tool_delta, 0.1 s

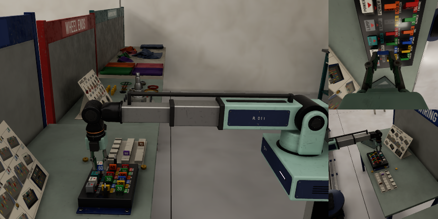R -236 603 1088, 5 99 9, 100 -4 -5, 28. Base. Camera 1578, 1 32 95, 100 -2 0

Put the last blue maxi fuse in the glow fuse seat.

R472526527505536498488 B500500500
